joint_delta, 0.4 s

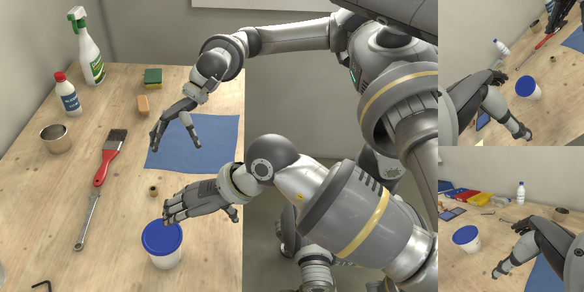R joints 90 14 -71 97 -128 61 -93, 610 173 163, -13 64 -76, 99 16 -3, 81, tips 13 -10 103, 18 89 104, 3 90 105, -11 90 102, -24 88 86. L joints -24 90 53 122 77 -68 32, 529 376 192, 3 0 -100, -100 4 -3, 81, tips 13 19 99, 18 -98 99, 3 -99 100, -11 -99 97, -24 -97 79. Torso joints 216. Camera 483 703 696, 4 -71 -70, -100 -6 1

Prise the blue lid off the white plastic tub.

R394418495352466279463500 L419634432400477674550500t500501500i500500500m500500501r500499500l500500500
